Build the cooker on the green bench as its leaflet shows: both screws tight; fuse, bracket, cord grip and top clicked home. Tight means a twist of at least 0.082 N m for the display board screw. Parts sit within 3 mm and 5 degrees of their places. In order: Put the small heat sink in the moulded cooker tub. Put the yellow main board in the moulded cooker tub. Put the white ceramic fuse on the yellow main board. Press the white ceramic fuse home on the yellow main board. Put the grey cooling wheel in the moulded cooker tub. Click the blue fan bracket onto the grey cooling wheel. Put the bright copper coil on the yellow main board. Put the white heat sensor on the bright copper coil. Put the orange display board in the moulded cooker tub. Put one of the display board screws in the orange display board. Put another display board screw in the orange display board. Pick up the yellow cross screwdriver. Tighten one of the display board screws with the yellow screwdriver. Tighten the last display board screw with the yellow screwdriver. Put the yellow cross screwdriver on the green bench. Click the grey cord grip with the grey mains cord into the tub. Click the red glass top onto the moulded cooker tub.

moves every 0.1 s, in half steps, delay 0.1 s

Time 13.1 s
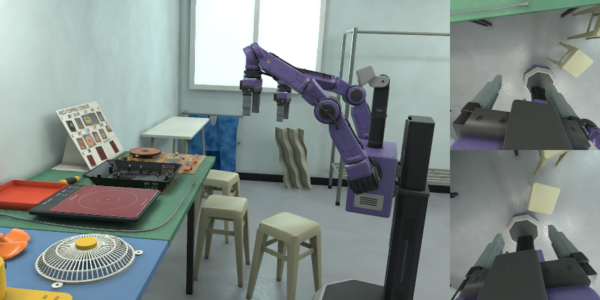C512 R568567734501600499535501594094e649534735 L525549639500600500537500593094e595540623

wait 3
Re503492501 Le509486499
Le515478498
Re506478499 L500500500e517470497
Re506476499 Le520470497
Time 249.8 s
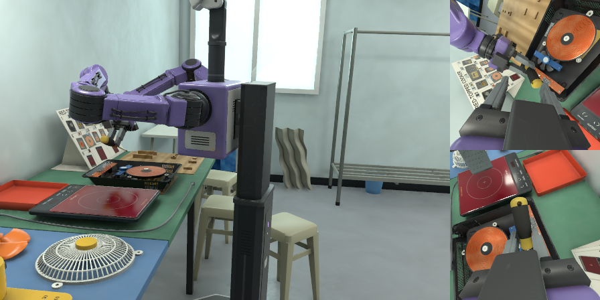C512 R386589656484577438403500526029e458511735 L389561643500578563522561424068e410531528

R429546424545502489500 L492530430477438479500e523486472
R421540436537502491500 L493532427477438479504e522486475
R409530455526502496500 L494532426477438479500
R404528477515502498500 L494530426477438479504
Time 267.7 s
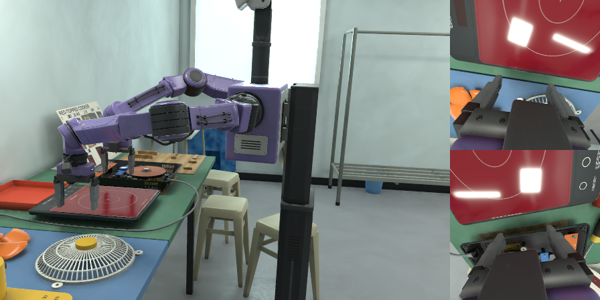C512 R405606615502600501400502508094e469522662 L396609536500600500599500489094e470536497

R498514501
hold
hold
R500500500
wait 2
R499514491 L502516499
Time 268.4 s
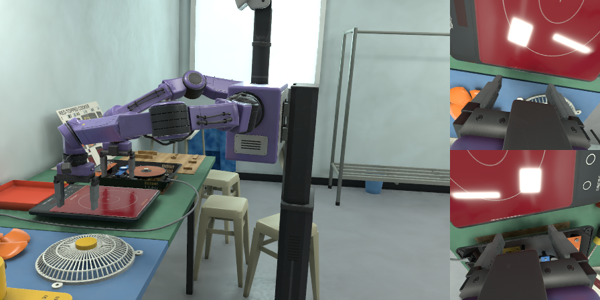C512 R404609615501600501400501508094e468525662 L396609536500600500599500489094e470536497

R499528484498498501500e495530489 L504532495500498500500
R500542486e494540494 L504546495
R499548494e496538498 L502548496
R499544498e496536493 L504540502
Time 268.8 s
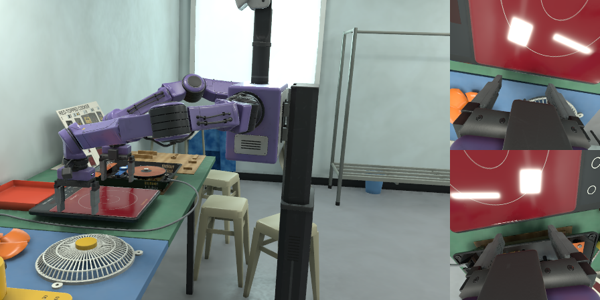C512 R404612613501600501400501508094e468529660 L397613535500600500599500490094e470537498

R498536497e500530488 L503530505
R499522491e502522487 L504516510
R500508488e499516487 L502506511
R500502486e501514490 L501502513
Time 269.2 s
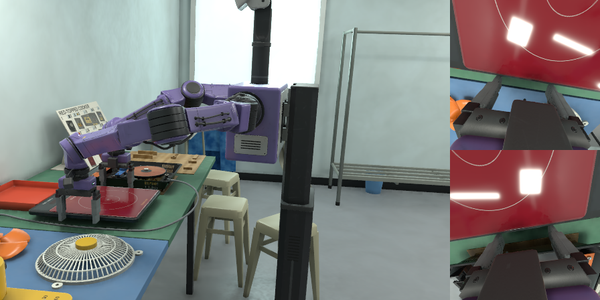C512 R404620613501600500400501507094e468535659 L397620536500600500600500490094e469538498

R499500487e503512489 L501502513
Re502508492
R500500486498500501500
L501502516
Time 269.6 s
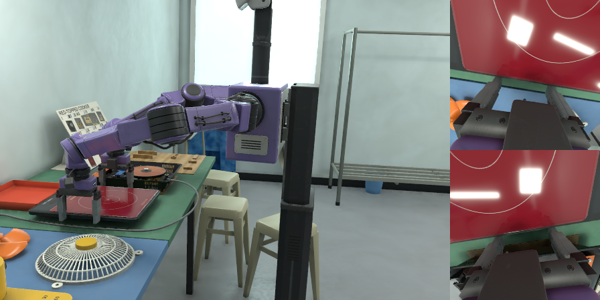C512 R404620612501600502400501507094e468537658 L397620536500600499600500490094e468538499

hold
hold
R500480486 L501484516
R500460486 L501464516
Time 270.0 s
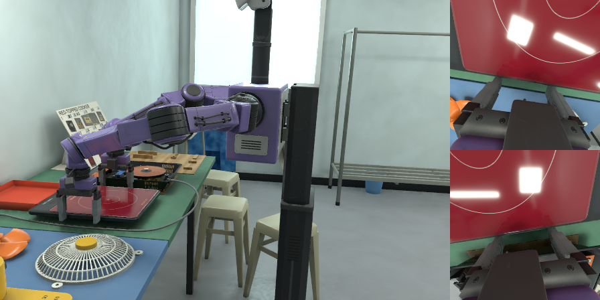C512 R404620612501600502400501507094e468537657 L397620536500600498600500490094e468538499

R502436487 L500440519
R505428490 L503428524
R508436502 L506434536
R510454520 L508448551
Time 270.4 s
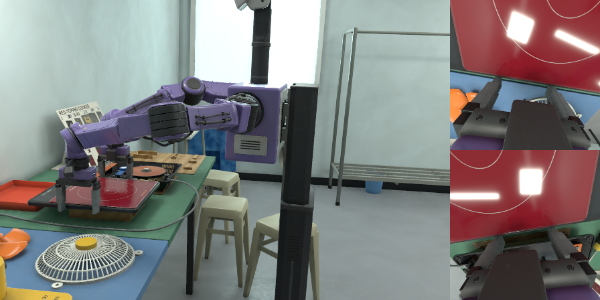C512 R404610612501600503400501507094e468530659 L397611537499600498600501491094e469536498

R511474548e496456561 L512468580
R513486574e498456584 L516480605
R516492591 L519490622
R520494598 L519492629e455494542
